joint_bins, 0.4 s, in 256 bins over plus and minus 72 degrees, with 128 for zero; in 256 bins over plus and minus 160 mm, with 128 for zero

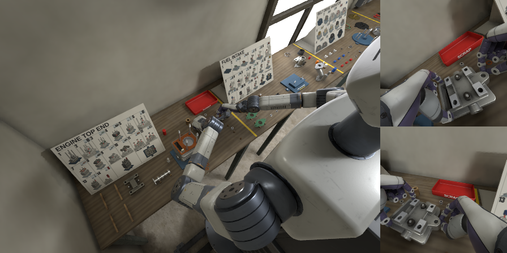R joints 24 47 -62 89 39 -17 59, 513 -165 35, 0 57 -82, 100 0 0, 0, tips 11 44 120, 20 53 122, 6 43 67, -10 40 59, -21 40 54. L joints 26 9 -61 85 -4 -69 66, 512 -38 42, 1 -8 -100, -100 -1 0, 52, tips 10 -1 124, 15 -93 125, 6 -44 64, -10 -41 57, -22 -41 51. Torso joints 869. Base. Camera 88 344 950, 44 -31 -84, -58 -82 0

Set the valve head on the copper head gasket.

128 128 128 128 128 128 128 0 126 121 133 126 138 133 128 128 131 128 128 130 128 128 130 128 128 128 128 128 128 128 100 130 128 128 128 128 128 128 127 127 128 127 127 128 128 128 128 128 128 128
